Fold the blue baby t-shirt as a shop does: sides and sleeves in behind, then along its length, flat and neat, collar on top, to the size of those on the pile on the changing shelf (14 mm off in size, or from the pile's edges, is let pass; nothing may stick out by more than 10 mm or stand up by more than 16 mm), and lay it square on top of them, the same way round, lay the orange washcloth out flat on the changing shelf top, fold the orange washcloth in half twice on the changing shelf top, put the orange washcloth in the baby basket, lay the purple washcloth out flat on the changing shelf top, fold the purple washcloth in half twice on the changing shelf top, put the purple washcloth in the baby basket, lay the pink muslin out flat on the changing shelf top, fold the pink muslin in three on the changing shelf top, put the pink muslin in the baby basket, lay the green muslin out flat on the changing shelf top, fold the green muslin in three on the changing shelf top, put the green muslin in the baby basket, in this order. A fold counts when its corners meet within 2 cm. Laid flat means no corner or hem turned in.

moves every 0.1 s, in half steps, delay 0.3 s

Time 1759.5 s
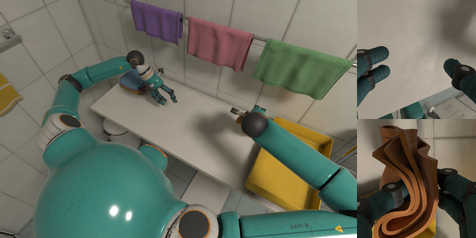C552 R576656367534571562541430559007t500489644i512513646m488513646e589607264 L486673410553582479570444456060t500539646i512462647m488462647e385646408

R578498476498500497500
R578500476498500497500
R581500476
R581502476500500497500
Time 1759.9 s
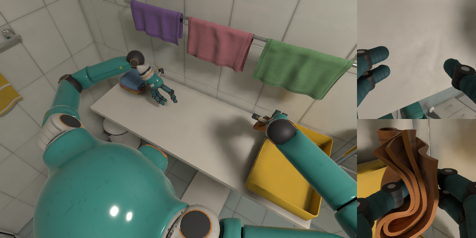C552 R593656361535571561539430559007t500489644i512513646m488513646e587606253 L486673410553582479570444456060t500539646i512462647m488462647e385646408

R579502478499500496500
R581508479
R580516482
R580526482500500497500e501502502
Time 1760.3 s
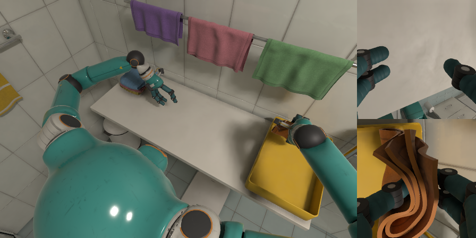C552 R608656356536571561538429560007t500489644i512513646m488513646e586606247 L486673410553582479570444456060t500539646i512462647m488462647e385646408

R574532484
R547520491500500497500
R516508495
R502500499
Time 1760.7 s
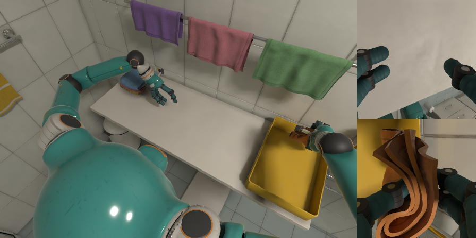C552 R627661351537571560537429560007t500489644i512513646m488513646e586606246 L487673410553582479570444456060t500539646i512462647m488462647e385646408

hold
hold
hold
R498500501
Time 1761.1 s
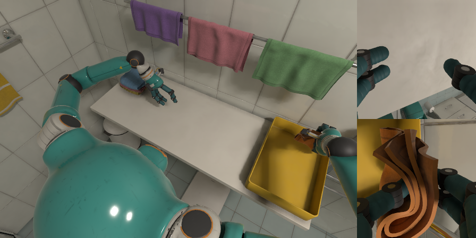C552 R629662351537571560536429560007t500489644i512513646m488513646e586607246 L486673410553582480570444456060t500539646i512462647m488462647e385646408

R497500502
hold
hold
hold
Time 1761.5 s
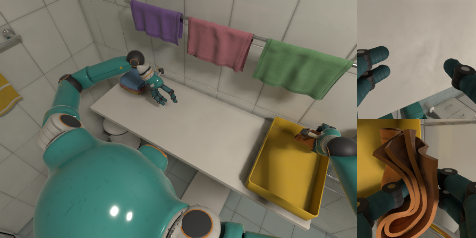C552 R629662351537571560536429560007t500489644i512513646m488513646e586607246 L486673410553582480570444456060t500539646i512462647m488462647e385646408

hold
hold
hold
hold
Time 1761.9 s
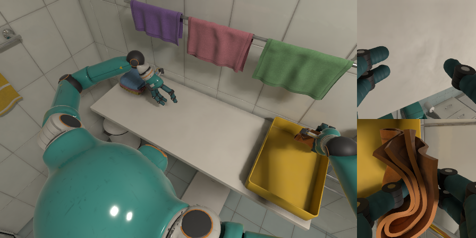C552 R629662351537571560536429560007t500489644i512513646m488513646e586607246 L486673410553582479570444456060t500539646i512462647m488462647e385646408

hold
hold
hold
hold
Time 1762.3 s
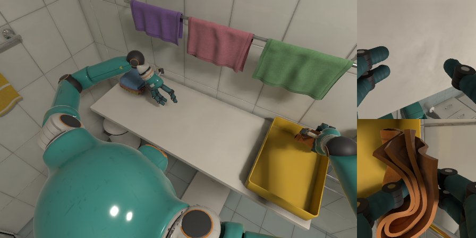C552 R629662351537571560536429560007t500489644i512513646m488513646e586607246 L486673410553582479570444456060t500539646i512462647m488462647e385646408

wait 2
R510518510
R519538518
R521544519
R517536515
R509532508
R502530503
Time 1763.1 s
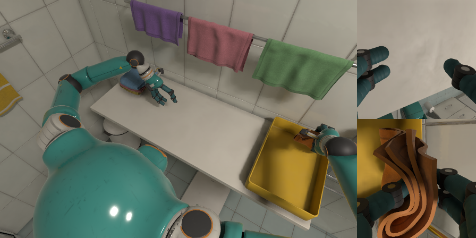C552 R631666353537571560537429560007t500489644i512513646m488513646e587609249 L486673410553582480570444456060t500539646i512462647m488462647e385646408

R501526502
R502526499
R498528494
R494530489
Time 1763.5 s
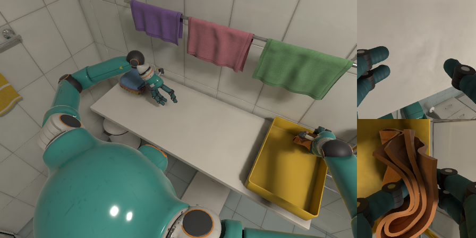C552 R633674355537571560536429561007t500489644i512513646m488513646e589613252 L486673410553582480570444456060t500539646i512462647m488462647e385646408

R489532483
R487530477
R486530476
R485528478500500503500
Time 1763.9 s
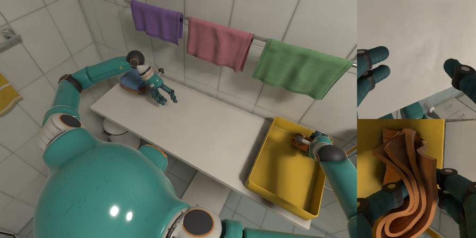C552 R632680354537571560536429561007t500489644i512513646m488513646e589615251 L486673410553582480570444456060t500539646i512462647m488462647e385646408

R488524479
R488522479501500502500
R488518482501500502500
R489512486
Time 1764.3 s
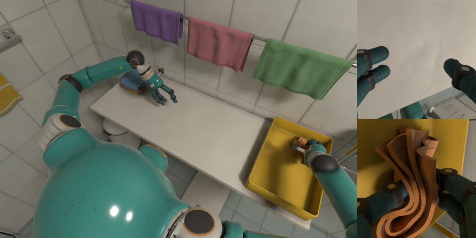C552 R629686349537571560537429560007t500489644i512513646m488513646e588616248 L486673410553582479570444456060t500539646i512462647m488462647e385646408

R493508488
R494506489
hold
hold
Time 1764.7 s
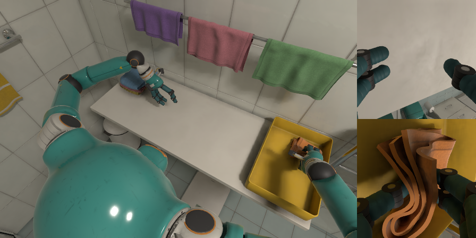C552 R627689345536571561538429560007t500489644i512513646m488513646e588616246 L486673410553582479570444456060t500539646i512462647m488462647e385646408

hold
R504494505
R506488511t500511495i500490496m500490496
R507486512t500506497i500494498m500493498
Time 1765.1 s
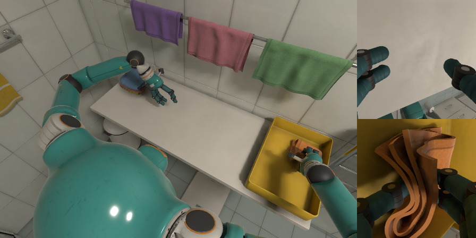C552 R626690344536571561538429560007t500489644i512513646m488513646e587616245 L486673410553582479570444456060t500539646i512462647m488462647e385646408

R506490511t500498500i500501500m500500499
R505494506t500486502i500511501m500511501
R502496503t500492502i500505501m500506501
Rt500485501i500512500m500513500
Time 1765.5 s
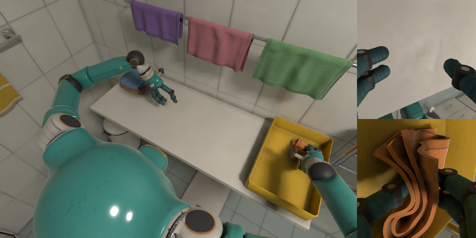C552 R627688346536571561538429560008t500488644i512513646m488513646e588615246 L486673410553582480570444456060t500539646i512462647m488462647e385646408

R501498502t500488500i500512500m500512500
Rt500491500i500510500
Ri500505500m500505500
hold
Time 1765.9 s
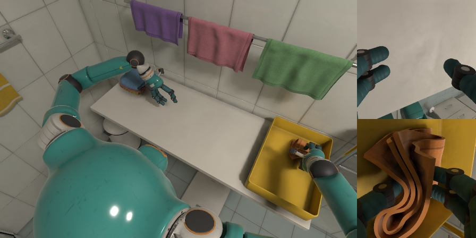C552 R628687347536571561538430560028t500477646i512521647m488522647e588615246 L486673410553582480570444456060t500539646i512462647m488462647e385646408

R499502498t500499500i500501500m500501500
R498506497i500501500m500501500
R497510492t500498500i500502500m500502500
R494514489
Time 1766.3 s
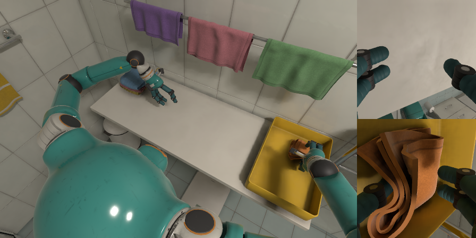C552 R628687347536571561538429560046t500468646i512531647m488531647e588615246 L486673410553582480570444456060t500539646i512462647m488462647e385646408

R490514485
R488510482
R487506480
R487504477
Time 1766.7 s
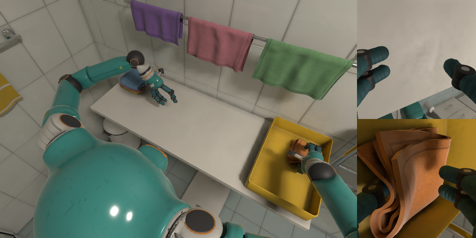C552 R627690345536571561538429560049t500466646i512532647m488533647e588616246 L486673410553582479570444456060t500539646i512462647m488462647e385646408

R486502476
R486502476
R485498478498500501500t500498500i500502500m500502500
R485476484492500503500
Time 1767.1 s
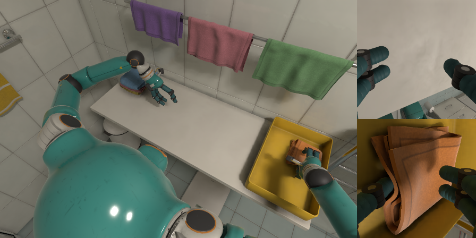C552 R624691340536571561538429560050t500466646i512533647m488533647e586615241 L486673410553582479570444456060t500539646i512462647m488462647e385646408

R483452491485502507500t500497500i500503500m500503500
R479434496481502508500
R474434503479500509500t500497500i500503500m500503500
R467446511479500509500
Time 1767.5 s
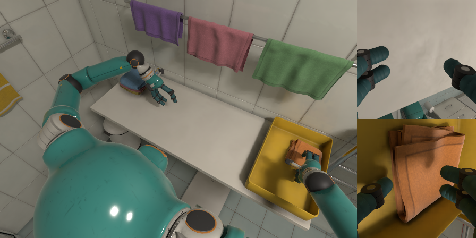C552 R621687336535573558539432562053t500464646i512534647m488534647e585612238 L487673410553582479570444456060t500539646i512462647m488462647e385646408

R461464518476502509500t500497500i500504500m500504500
R454472526474504506500m500503500e516494552
R448476531475504504500t500496500i500504500m500504500
R442480536475504504500t500497500
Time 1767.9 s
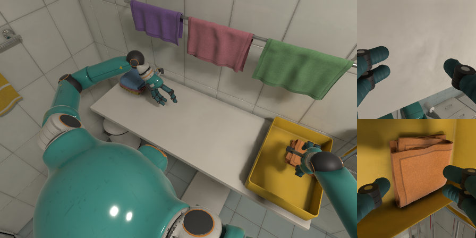C552 R614675337531584546544445571058t500462646i512537647m488537647e584607239 L486673410553582480570444456060t500539646i512462647m488462647e385646408

R437486540477506506500t500496500i500503500m500503500
R438488544477506506500
R438492544475504504500t500497500i500504500m500504500
R438496544480502503500
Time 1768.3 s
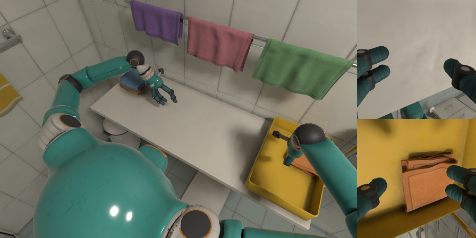C552 R601670345528592527549462579067t500457646i512541647m488541647e588607256 L486673410553583480570444456060t500539646i512462647m488462647e385646408

R441500545486502501500t500496500i500504500m500504500
R441502547490502500500i500503500m500503500
R440500550490502500500t500496500i500504500m500504500
R440500553489502499500
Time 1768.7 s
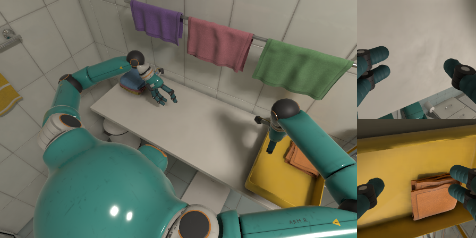C552 R590669353526596513551475582072t500455646i512544647m488544647e589608271 L486673410553583480570444456060t500539646i512462647m488462647e385646408

R443500553489500499500
R463502534
hold
hold
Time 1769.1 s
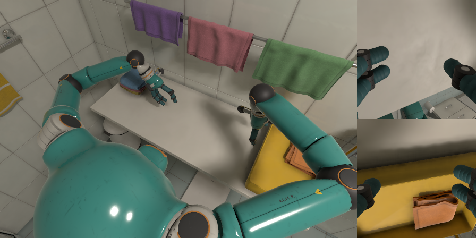C552 R577669364527596505552481583080t500451646i512548647m488548647e586609289 L487673410553583480570444456060t500539646i512462647m488462647e385646408

hold
hold
hold
R519500482507500499500t500503500i500498500m500499500e511492463
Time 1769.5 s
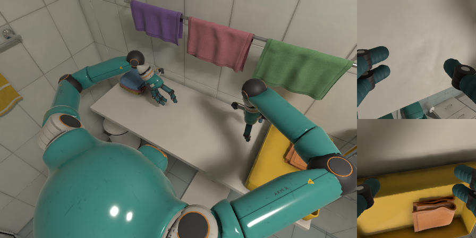C552 R574669367527596504552482583081t500450646i512548647m488548647e584610295 L487673410553583480570444456060t500539646i512462647m488462647e385646408

R538500462517498499500t500508500i500495500m500495500
R548500454522498498500t500505500
R549502456522496498500i500495500m500495500
R550502457520496497500t500501500i500495500m500495500
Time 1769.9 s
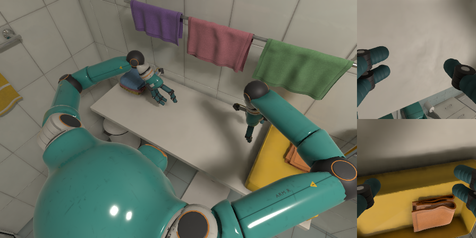C552 R578669363527596509552477582076t500454646i512547647m488547647e586609288 L486673410553582480570444456060t500539646i512462647m488462647e385645408

R550504457520498497500t500505500i500495500m500495500
R552504459520498499500t500504500i500495500m500495500
R556506458522498498500t500504500i500495500m500495500
R560512457523496494500t500505500i500495500m500495500
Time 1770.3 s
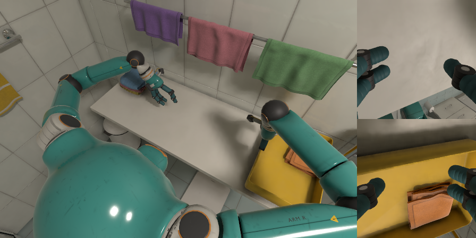C552 R587670355529593523549465580068t500456646i512541647m488542647e589609273 L487673410553582479570444456060t500539646i512462647m488462647e385646408

R567518452525494490500t500505500i500495500m500495500
R570524450527492489500t500505500i500495500m500495500
R568530451528492488500t500505500i500495500m500495500
R558536461528494488500t500506500i500495500m500495500
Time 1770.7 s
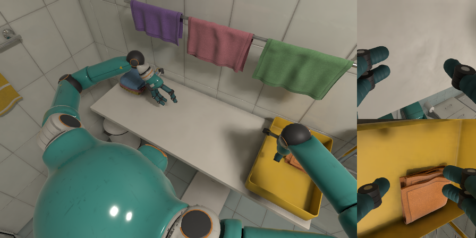C552 R601673345532586541545449573055t500463646i512535647m488535647e587608248 L486673410553582479570444456060t500539646i512462647m488462647e385646408

R540538473525494490500t500502500i500499500m500499500
R524538488516496495500t500508498i500494499m500494499
R513540500t500504499i500497500m500497500
R509542508t500509498i500494499m500493499
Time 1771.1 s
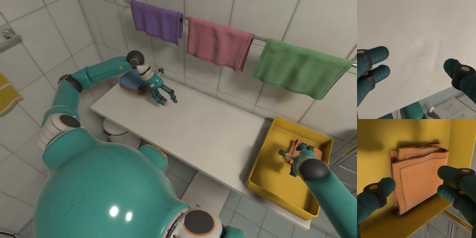C552 R614679337536573558536432564044t500469646i512530647m488530647e583607235 L486673410553582479570444456060t500539646i512462647m488462647e385646408

R510540510t500498500i500501500m500501500
R512532511t500497501m500501500e511514520
R510522513
R508510514t500498501
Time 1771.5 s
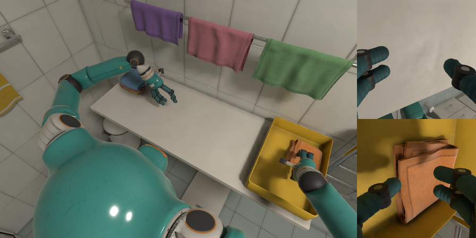C552 R616688337536571560535430562033t500475644i512526646m488526646e584612238 L486673410553582479570444456060t500539646i512462647m488462647e385645408

R508500514
R508500514
R508500514
R508498514
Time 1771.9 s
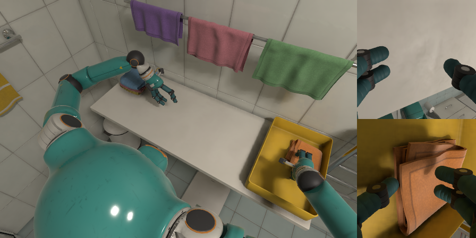C552 R618691340536571560535430562039t500471646i512528646m488527646e586613241 L486673410553582480570444456060t500539646i512462647m488462647e385646408

R507498509
R505498506
R504496505
R501492504
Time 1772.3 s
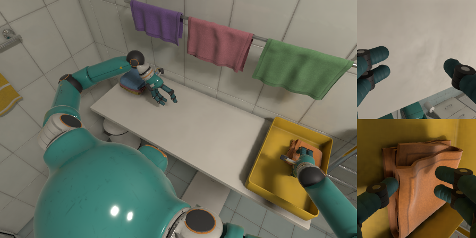C552 R620691343536571560535430562039t500471646i512528646m488527646e587614243 L486673410553583480570444456060t500539646i512462647m488462647e385646408

R500488503
R501484502
R501484502
R501490502
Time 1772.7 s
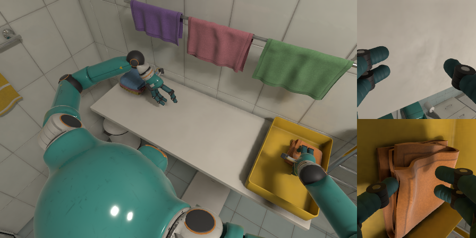C552 R620689344536571560535430562039t500471646i512528646m488527646e587614244 L486673410553582479570444456060t500539646i512462647m488462647e385646408

hold
hold
hold
R499502498t500502499
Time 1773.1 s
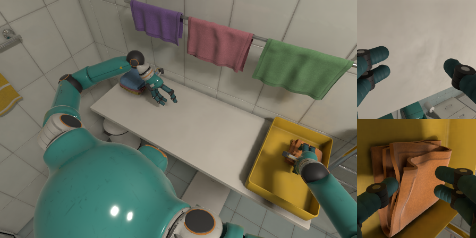C552 R621687344536571560535430562039t500471646i512528646m488527646e587613243 L486673410553582479570444456060t500539646i512462647m488462647e385646408

R498504497t500505499i500497500m500497500
R498506494t500503500
R498506494t500504500i500496500m500496500
R496504495t500504500i500496500m500496500
R498504497t500504500i500492500m500496500
R499506496t500504500i500496500m500496500
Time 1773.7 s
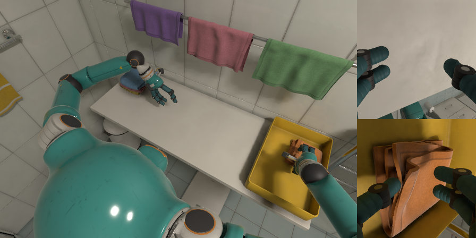C552 R620688343536571560535430562034t500475645i512526646m488525646e586613243 L486673410553582479570444456060t500539646i512462647m488462647e385646408

R499506496t500504500i500496500m500496500
R496504495t500504500i500496500m500496500
R496504495t500504500m500496500
R499504496t500504500i500496500m500496500
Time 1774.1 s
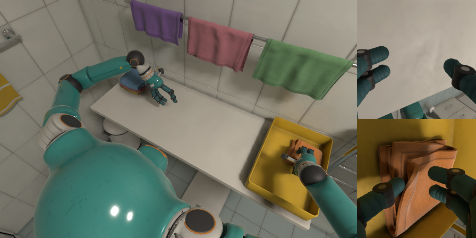C552 R620689342536571560535430562023t500479645i512520646m488520646e586613242 L486673410553582479570444456060t500539646i512462647m488462647e385646408

R499504496t500504500i500496500m500496500
Rt500504500i500496500m500496500
R499502498t500504500i500496500m500496500
Rt500499500i500501500m500501500
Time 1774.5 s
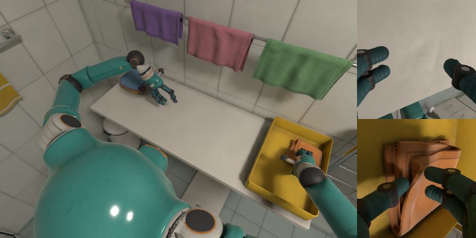C552 R619690342536571560535430562015t500484645i512516646m488516646e586613242 L486673410553582480570444456060t500539646i512462647m488462647e385646408

Rt500504499i500497499m500497499
Rt500508497i500494498m500494498
Rt500510496i500492497m500492497
Rt500507497
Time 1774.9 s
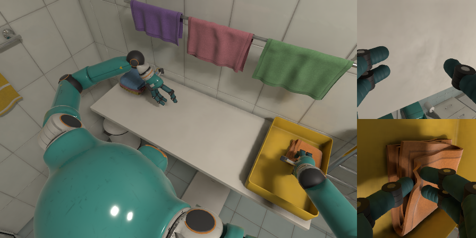C552 R619690341536571560535430562008t500488645i512512646m488513646e586613242 L486673410553582480570444456060t500539646i512462647m488462647e385646408

Ri500495498m500495498
Rt500506498
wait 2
R499500506
R499498508i500494498
R499498511
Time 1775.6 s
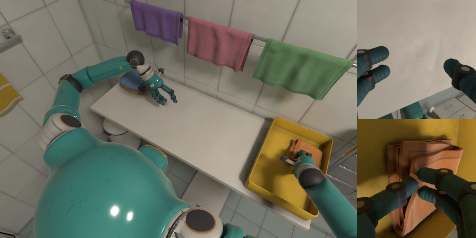C552 R619690341536571560535430562000t500493643i512509645m488509645e586613242 L486673410553582480570444456060t500539646i512462647m488462647e385646408

R497498510
R497498510
R497498510
R499498511
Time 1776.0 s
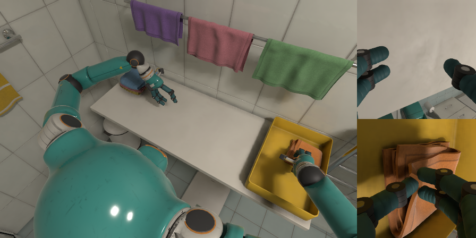C552 R619690343536571560535430562000t500493644i512509645m488509645e587614243 L486673410553582480570444456060t500539646i512462647m488462647e385646408

R497498510
hold
hold
R500500500
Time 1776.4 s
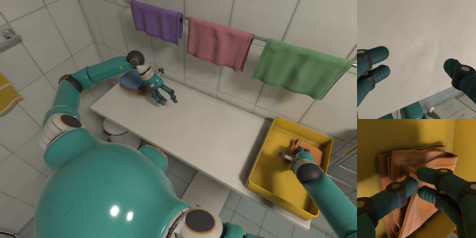C552 R618689345536571560535430562000t500493644i512509645m488509645e587615244 L486673410553582480570444456060t500539646i512462647m488462647e385646408

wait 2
R501502502491500505500
R502502503482500509500
R501502504477500513500
R500504503478502515500
R502502503478502515500t500506497
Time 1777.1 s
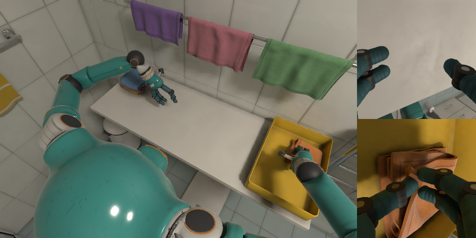C552 R618690345535573558536432564000t500493644i512509645m488509645e587614245 L486673410553582480570444456060t500539646i512462647m488462647e385646408

R501504502479502512500
R500504500486500508500t500503498i500497499m500497499
R499504498t500496501i500502501m500502501
R498504497t500492502i500506502m500506502
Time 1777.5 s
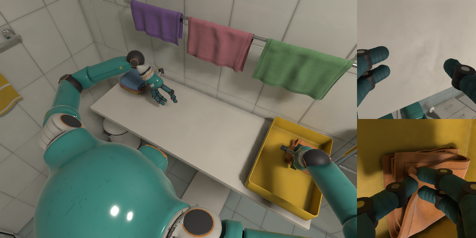C552 R619690346526586544544449574000t500493644i512508645m488508645e589614253 L486673410553583480570444456060t500539646i512462647m488462647e385646408

R496504495t500491502i500507502m500507502e498494501
R498504494t500491501i500508501m500508501
R498502494t500496500i500504500m500504500
R497508492t500494500i500506500m500506500
